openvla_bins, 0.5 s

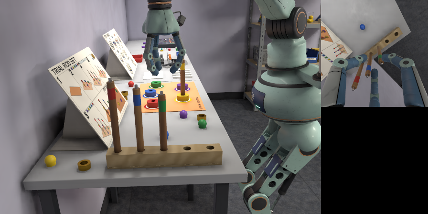R 5 -104 752, 4 93 36, 35 32 -88, 39, tips 0 -28 146, 24 14 146, -24 14 146. Base. Camera 433, -4 -93 -35

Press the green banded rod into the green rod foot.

128 154 107 128 128 128 70 128 128 128 128 128 128 128 128 128 128 128 128
